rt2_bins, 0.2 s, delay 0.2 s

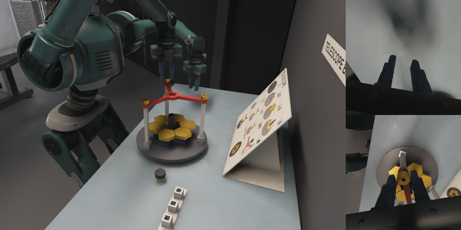R 305 88 1039, 2 0 -100, 84 54 1, 28. L 358 318 911, 0 0 -100, 87 -50 0, 28. Base. Camera 622 -753 1382, -28 82 -50, 94 33 1

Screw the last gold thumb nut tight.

0 128 128 128 127 129 151 180 128 128 128 128 128 128 189 128 128 128
